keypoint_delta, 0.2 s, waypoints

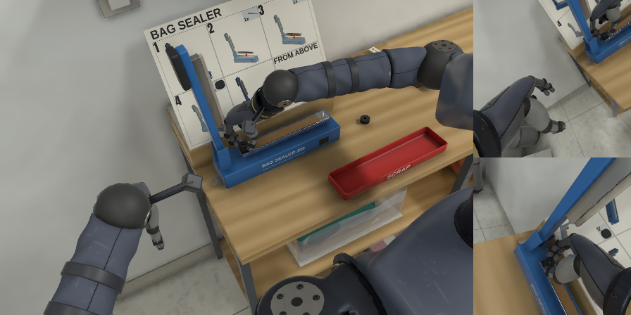R -72 721 684, 1 100 0, -85 1 53, 19, tips 16 31 124, 24 65 125, 6 64 125, -9 40 59, -21 39 54. L -235 626 409, 0 100 0, 41 0 -91, 70, tips 15 -4 125, 24 -89 126, 6 -89 125, -10 -40 66, -22 -39 60. Base. Camera 810, -9 74 66, 99 12 0

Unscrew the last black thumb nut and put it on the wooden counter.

R500499501508500500492500499t501495500i501503500m500503500r500500502l500500501 L500500500501499496497499504t500500500i500500500m500500500r500500501l501500500 B500500500
